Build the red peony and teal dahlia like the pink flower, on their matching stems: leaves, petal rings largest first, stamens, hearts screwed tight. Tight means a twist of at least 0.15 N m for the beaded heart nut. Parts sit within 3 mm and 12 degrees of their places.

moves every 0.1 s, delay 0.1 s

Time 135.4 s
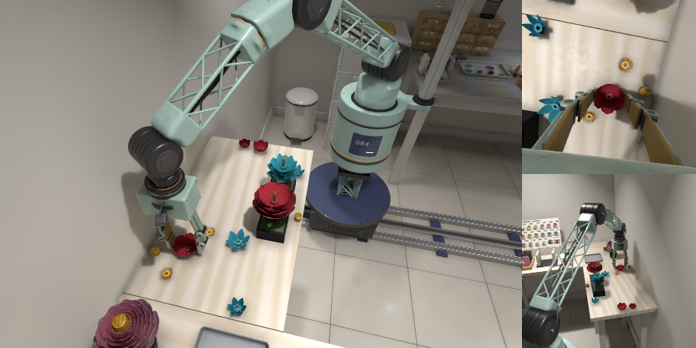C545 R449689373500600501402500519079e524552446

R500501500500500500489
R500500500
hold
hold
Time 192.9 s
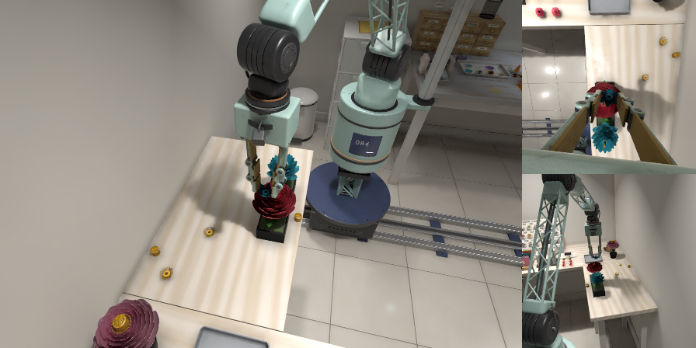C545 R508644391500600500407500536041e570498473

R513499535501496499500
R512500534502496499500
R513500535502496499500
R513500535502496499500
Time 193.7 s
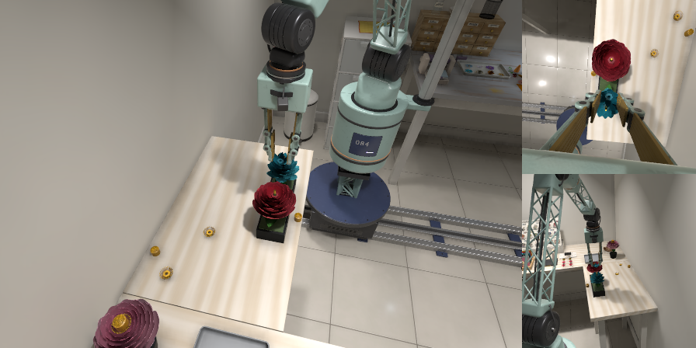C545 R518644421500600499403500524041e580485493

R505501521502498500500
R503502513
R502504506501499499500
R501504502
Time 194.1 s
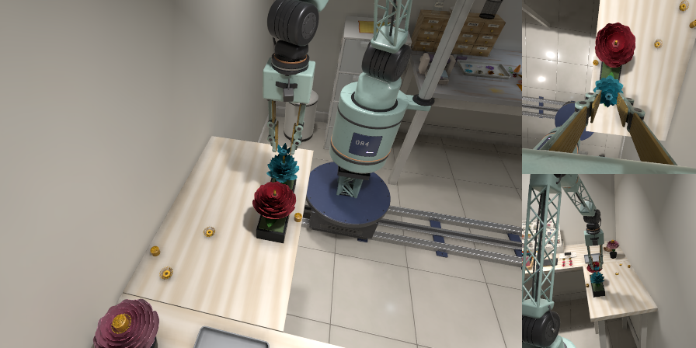C545 R520644429500600500402500522041e581484496

R499504500
hold
R500501500
hold
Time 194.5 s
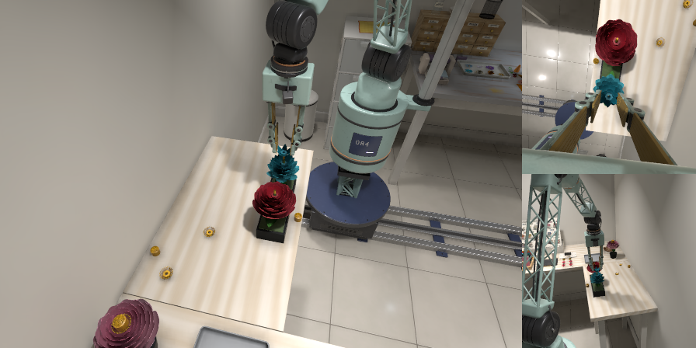C545 R520646429501600501402500521041e580484495

hold
R500501499
R501501499
R501502500
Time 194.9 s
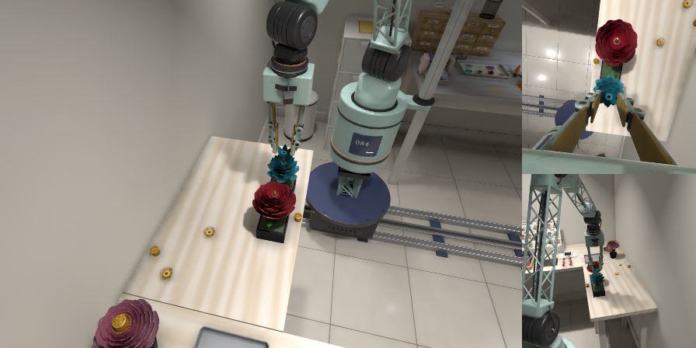C545 R520646429500600501402500521041e580484495

R500503500
R499505500
R500506500
R500506500
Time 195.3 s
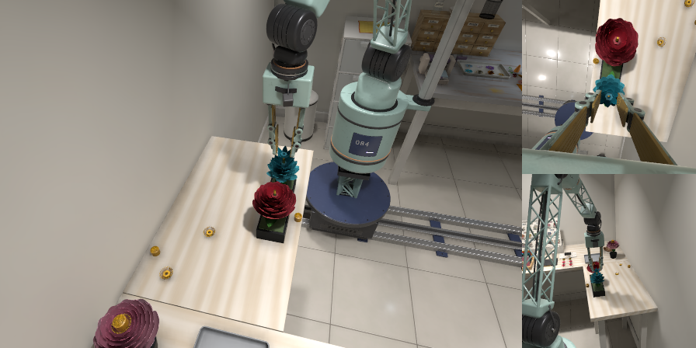C545 R520648429501600501402500521041e579485494

R500506500
R500506500
R500506500
R500506500
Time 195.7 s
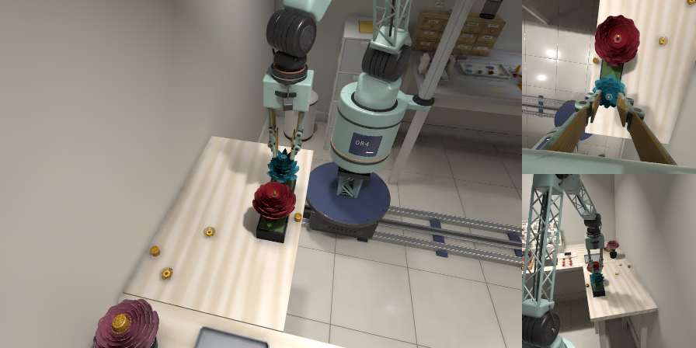C545 R520651429501600501402500521041e578486493

R500505500
R500503500
R500502500
hold
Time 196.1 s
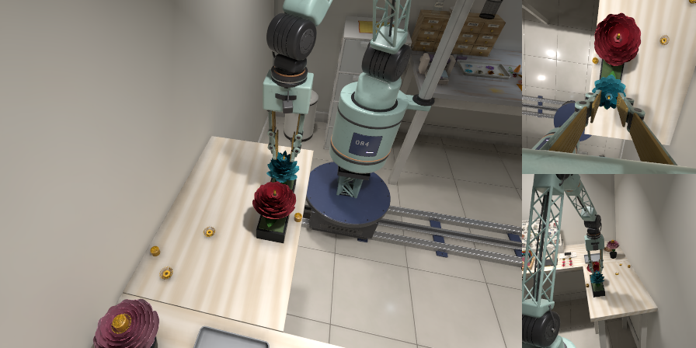C545 R521652429501600501402500521041e578486492

hold
hold
R500500500500500500514
R500500500500500500509
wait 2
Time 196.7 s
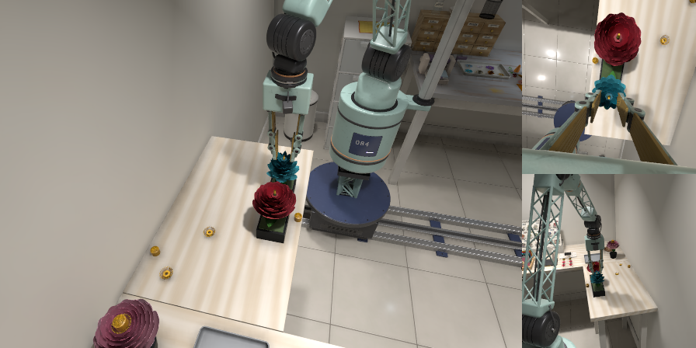C545 R521652429501600501402500521050e577486492

hold
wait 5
R499496500
R497492499
R493490495500501500500
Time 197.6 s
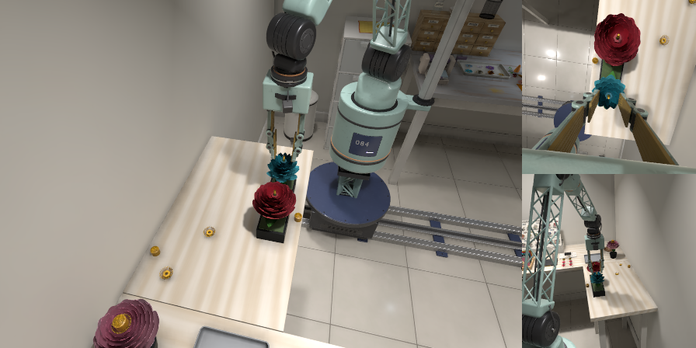C545 R520651429500600501402500521050e578486493

R486491490500502500500
R478495485500503500500
R471499480500503500500
R466502475500504500500
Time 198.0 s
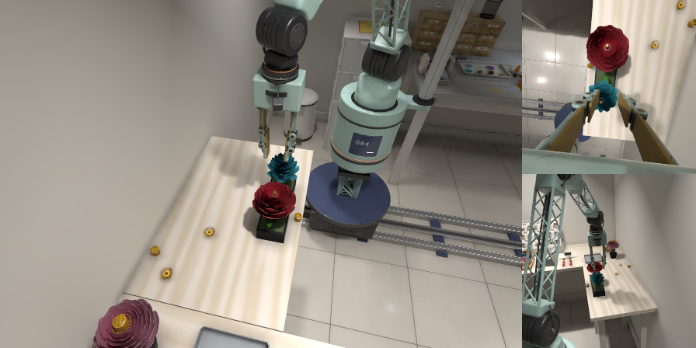C545 R511648423501600501403501525050e573489489

R464502473500505501504
R463501473500504501500
R463501473499504501500
R464504474499505502500
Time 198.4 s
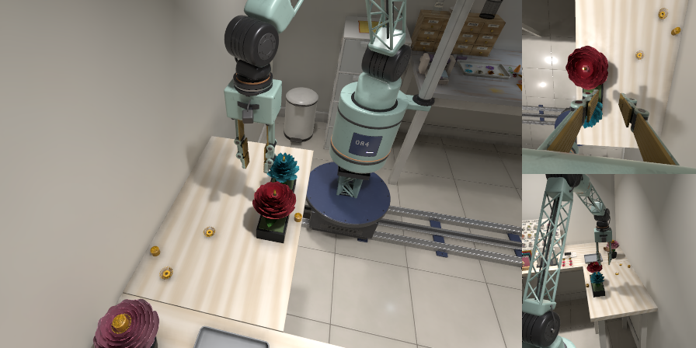C545 R495648411502600502405501531054e562497480

R465507474499505502497
R464514473499504502500
R463521473498504502500
R464528473498504502500
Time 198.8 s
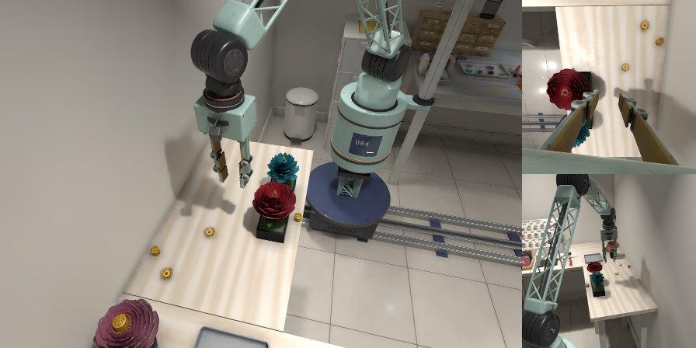C545 R480654399502600502407501538051e550509470

R464532474498505502500
R468536476499504502500
R474537481499503502500
R482536486498502502504
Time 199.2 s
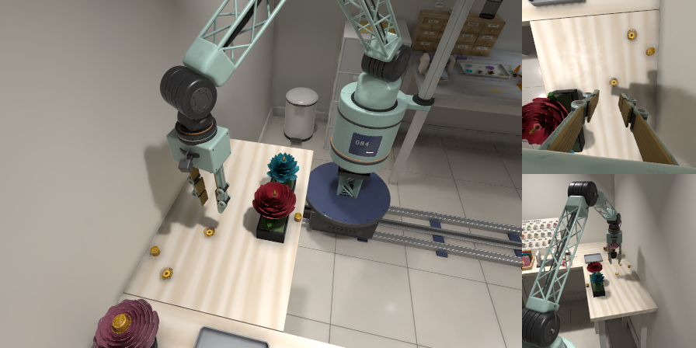C545 R466668389502600503410501543051e538526459

R489536492
R495536496498501502500
R498535499
R500530500498500502497
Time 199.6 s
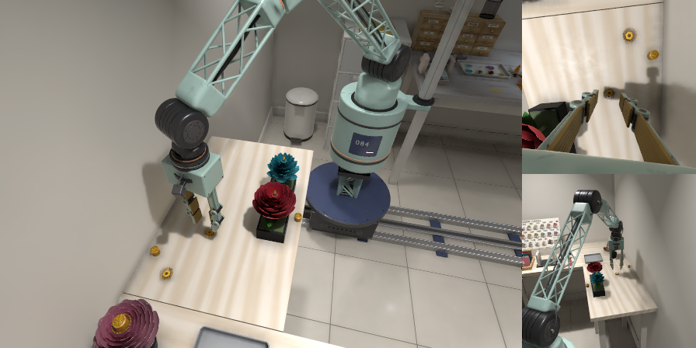C545 R463684387502600502411501545055e532535454

R501524500
R501517500
R501510500
R501504501
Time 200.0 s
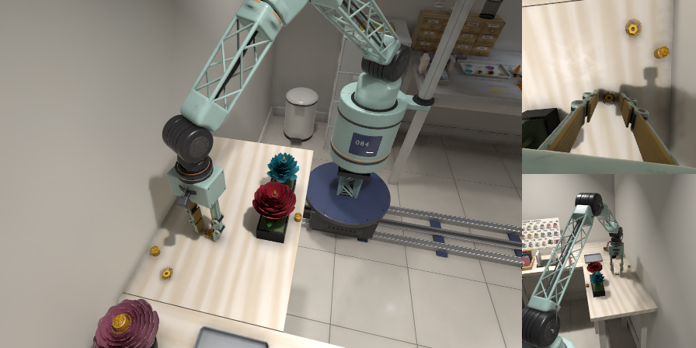C545 R463692387501600500410500544052e531537453

hold
R500500500
hold
R500500500500500500496
R500500500
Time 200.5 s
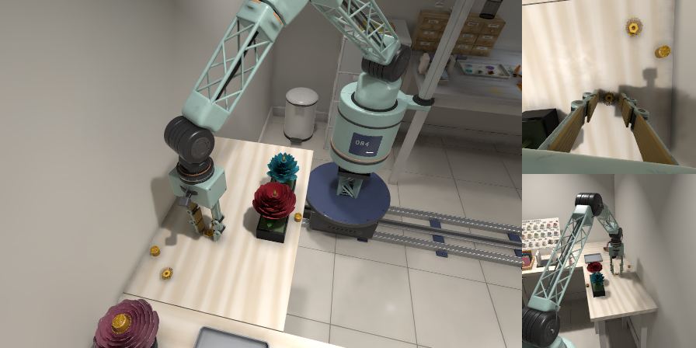C545 R464692387500600500410500544052e531537453

R500500500500500500485
hold
hold
hold
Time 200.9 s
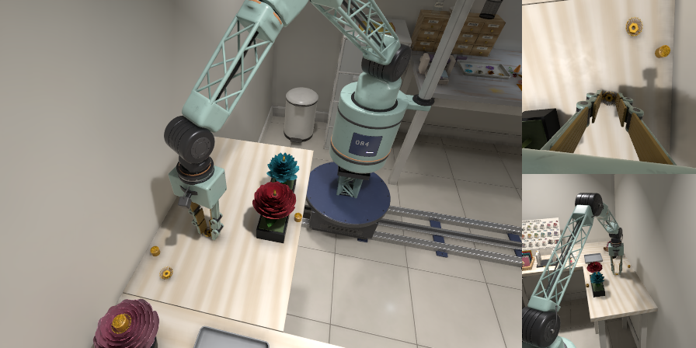C545 R464692387500600500410500544037e531537453

R500500500500500500496
hold
hold
hold
R500500500500500500497
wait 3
R500496500
R500491500
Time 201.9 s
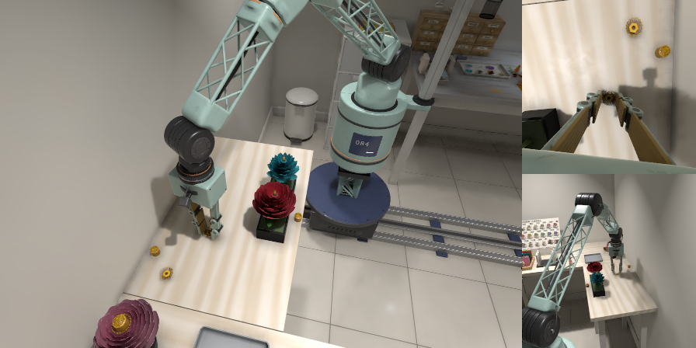C545 R464692387500600500410500544035e531537453

R501484500
R502478500
R506470500
R510463501501498500500
